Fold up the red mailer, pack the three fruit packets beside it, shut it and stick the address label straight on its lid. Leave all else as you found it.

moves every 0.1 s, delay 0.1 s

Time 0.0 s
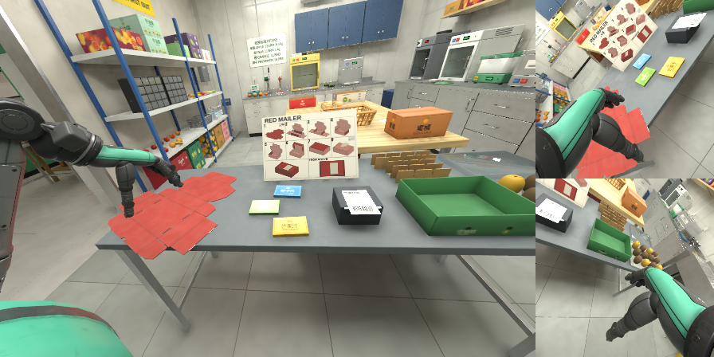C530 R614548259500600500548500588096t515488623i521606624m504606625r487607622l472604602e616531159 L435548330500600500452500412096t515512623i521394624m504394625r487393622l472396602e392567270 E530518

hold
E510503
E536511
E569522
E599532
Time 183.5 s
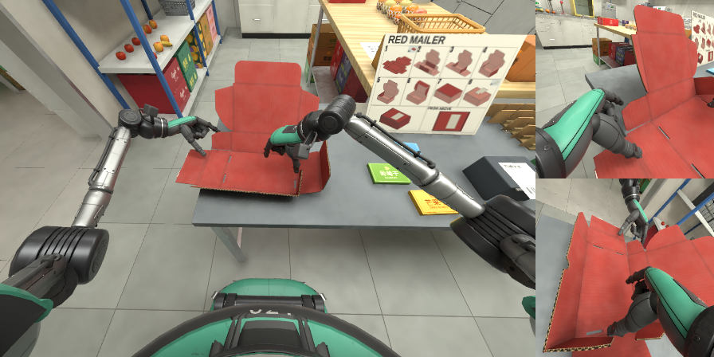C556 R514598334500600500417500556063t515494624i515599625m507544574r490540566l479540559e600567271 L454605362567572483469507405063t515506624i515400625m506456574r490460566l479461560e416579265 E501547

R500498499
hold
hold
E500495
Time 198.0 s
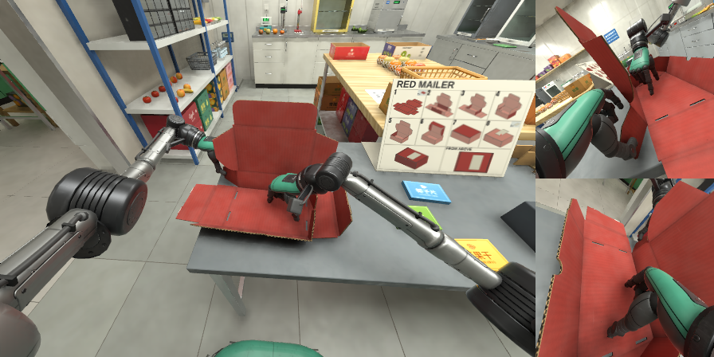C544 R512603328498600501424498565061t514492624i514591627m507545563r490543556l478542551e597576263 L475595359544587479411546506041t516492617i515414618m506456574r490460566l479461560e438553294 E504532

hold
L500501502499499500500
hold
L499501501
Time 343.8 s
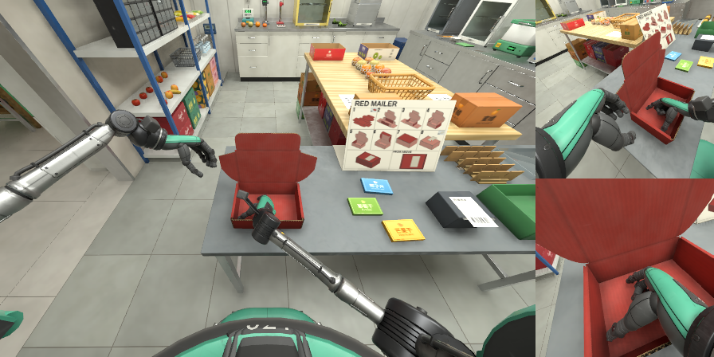C548 R488638342443575533558508581069t515488623i515601625m506543574r490540566l479539559e566600250 L458591347540588474448499415036t515479624i521427625m504427625r488427621l472425610e391557264 E500544

L511482516495486491500
Ri495491501 L511483516495486491500
L511482516495486491500
L512481517495486491500
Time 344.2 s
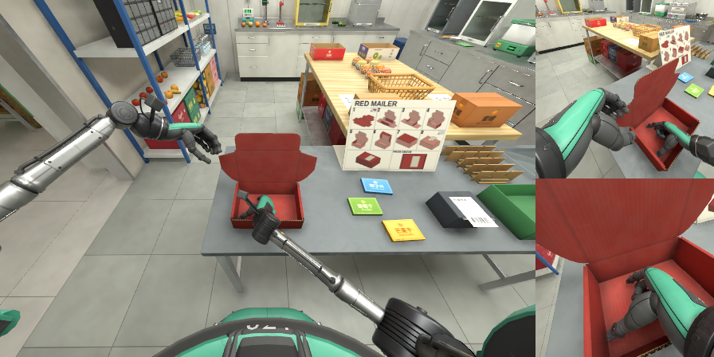C548 R488638342443575533558508581069t515488623i515601625m506543574r490540566l479539559e566600250 L463583354556580478466498406036t515479624i521427625m504427625r488427621l472425610e393558266 E500544

L512482517495487491500
L511483516495487491500
L511482515495486491500
L511483515496486492500
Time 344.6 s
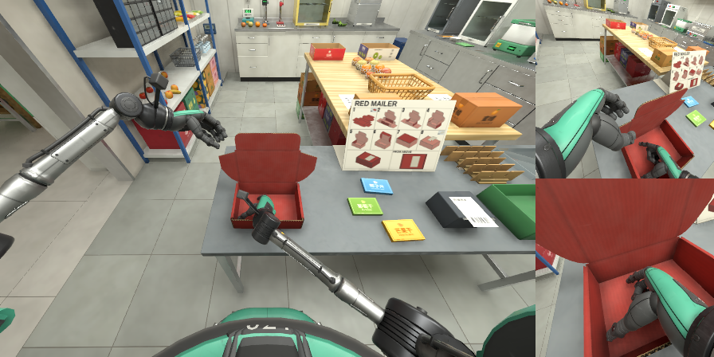C548 R488638342443575533558508581069t515488623i515601625m506543574r490540566l479539559e566600250 L468574361570570485485494401036t515479624i521427625m504427625r488427621l472425610e395558269 E500544

Ri496491501 L516496510497491494500
L523513503
Ri496490501 L526523500
L526523499
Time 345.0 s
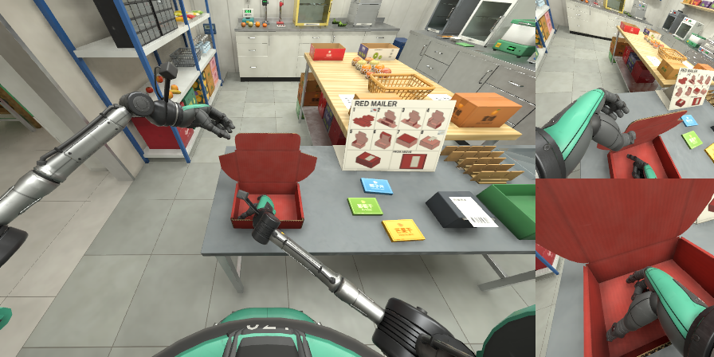C548 R488638342443575533558508581069t515488623i515601625m506543574r490540566l479539559e566600250 L476572365577563492497490401036t515479624i521427625m504427625r488427621l472425610e398559272 E500544

L517516499
Ri496490502 L507507500
hold
hold
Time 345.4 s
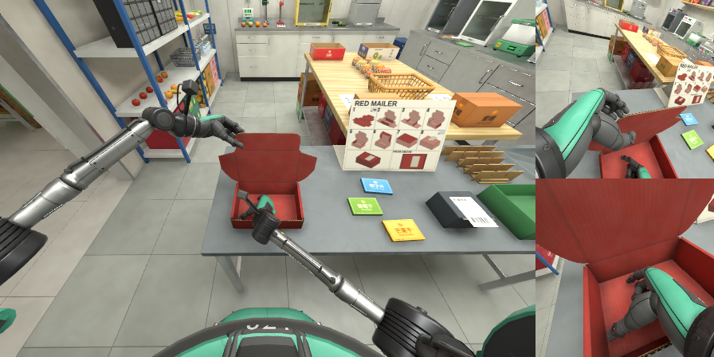C548 R488638342443575533558508581069t515488623i515601625m506543574r490540566l479539559e566600250 L483578364577563492497490401036t515479624i521427625m504427625r488427621l472425610e400562273 E500544

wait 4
Li500501500m500501500r500501500
Lt500496500i500505500m500505500r500504500l500504500
Lm500505500
Lt500496500i500505500m500505500r500504500
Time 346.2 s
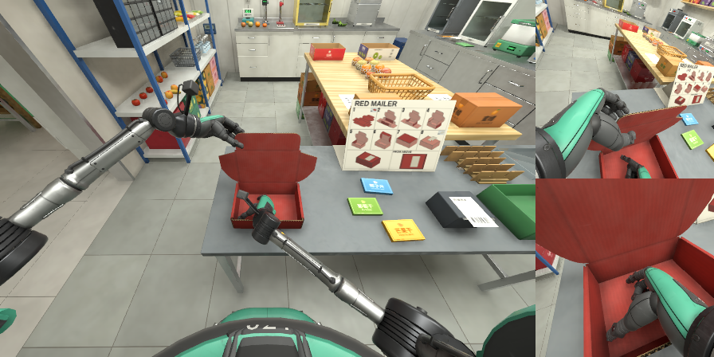C548 R488638342443575533558508581069t515488623i515601625m506543574r490540566l479539559e566600250 L483579364577563492497490400034t515478624i521429625m504429625r488428621l472426610e401562273 E500544

Lt500496500i500505500m500505500r500504500l500505499
Lt500496500i500505500m500505500r500504500l500505500
Lt500496500i500505500m500505500r500504500l500506500
Lt500496500i500506500m500505500r500504500l500505500
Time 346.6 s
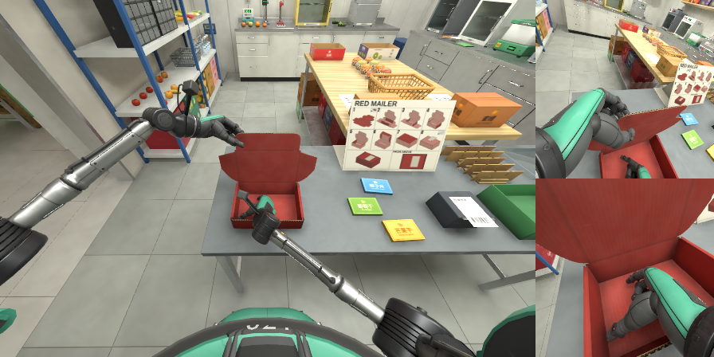C548 R488638342443575533558508581069t515488623i515601625m506543574r490540566l479539559e566600250 L483579364577563492497490400022t515473624i521436626m504436625r488434621l472432609e401562273 E500544

Lt500496500i500506500m500505500r500504500l500506500
Lt500496500i500506500m500505500r500504500l501506500
Lt500496500i500506500m500505500r500504500l501506500
Lt500496500i500506500m500506500r500504500l500506500
